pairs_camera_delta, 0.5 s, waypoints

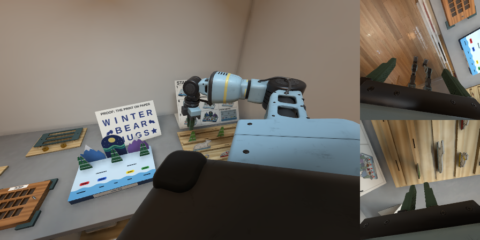R 52 31 689, -1 83 56, 29 54 -79, 20. L -427 179 104, 0 83 56, 45 -50 74, 110. Base. Head -63 34. Camera 537, 0 -83 -56

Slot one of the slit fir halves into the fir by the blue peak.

R: position x=+4 y=+46 z=+33 rotation rx=-0.1 ry=+2.6 rz=+1.8 | L: position x=+0 y=+0 z=+0 | base forward=+0 left=+0 turn_left=+0.0
